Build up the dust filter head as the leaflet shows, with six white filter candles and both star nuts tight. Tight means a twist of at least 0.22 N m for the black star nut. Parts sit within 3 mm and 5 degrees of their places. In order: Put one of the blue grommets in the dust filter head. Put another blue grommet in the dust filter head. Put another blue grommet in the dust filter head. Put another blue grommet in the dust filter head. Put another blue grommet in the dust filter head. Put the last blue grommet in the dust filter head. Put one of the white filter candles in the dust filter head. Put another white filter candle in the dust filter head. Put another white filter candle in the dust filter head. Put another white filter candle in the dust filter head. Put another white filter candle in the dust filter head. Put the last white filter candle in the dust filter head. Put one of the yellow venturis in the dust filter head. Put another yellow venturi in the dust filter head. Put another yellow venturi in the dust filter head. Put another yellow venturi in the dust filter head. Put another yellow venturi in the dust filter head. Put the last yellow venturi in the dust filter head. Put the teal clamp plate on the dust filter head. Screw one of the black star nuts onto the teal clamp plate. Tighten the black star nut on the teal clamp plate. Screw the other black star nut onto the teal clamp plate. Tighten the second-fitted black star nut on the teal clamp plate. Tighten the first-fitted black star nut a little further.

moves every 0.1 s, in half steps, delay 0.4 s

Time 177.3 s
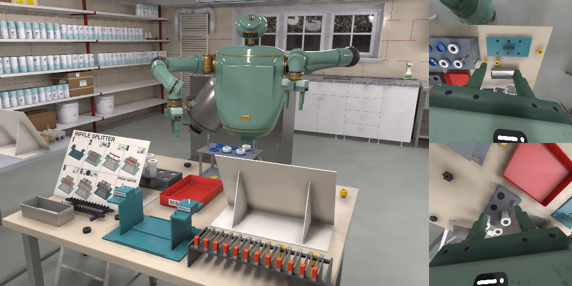C516 R453609654501600500533500405060e429535720 L589578658500600500579500439058e656521685

R463564488
R484564494
R496556499
R502544501
R502532501
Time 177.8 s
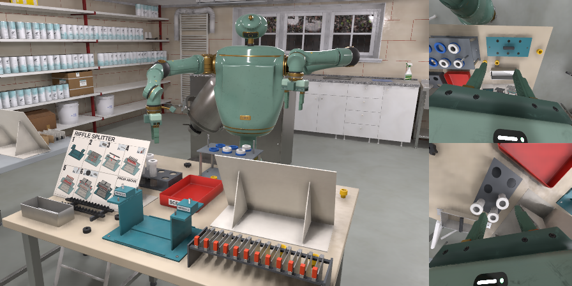C516 R433615648501600500533500405060e432541717 L589578658500600500579500439058e656521685

R502520501
R500508500
hold
R502500501
hold
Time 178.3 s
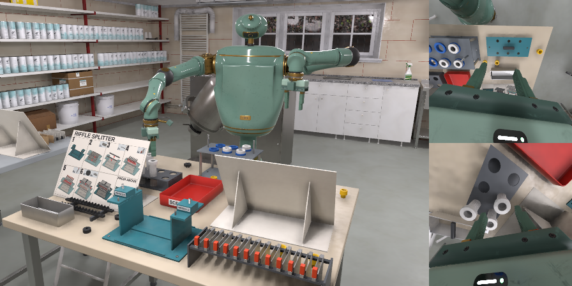C516 R429630647501600500533500405060e437550714 L589578658500600500579500439058e656521685

hold
R501512498
R503524497502500501500
R503528497
R500528497
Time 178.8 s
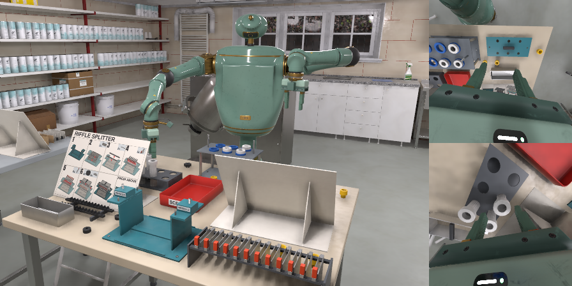C516 R429631647500600500533500405060e437551714 L589578658500600500579500439058e656521685

R498522499
R503514500
R502506501
hold
hold
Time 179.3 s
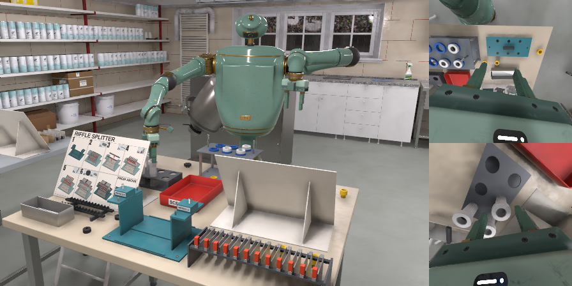C516 R430638646500600501533501405060e441555712 L589578658500600500579500439058e656521685

R500500500500500500495
hold
R500498500500500500495
R500498500
R500498500500500500495
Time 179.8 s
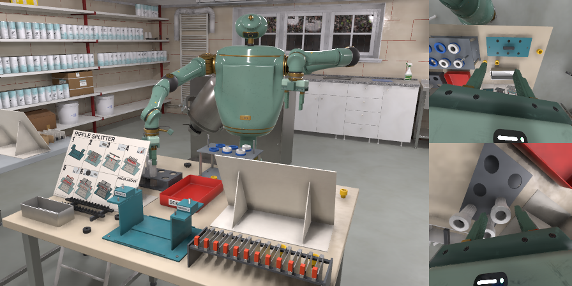C516 R430640646500600501533501405060e442556711 L589578658500600500579500439058e656521685

hold
R502500501500500500495
hold
R500500503500500500495
R499500502
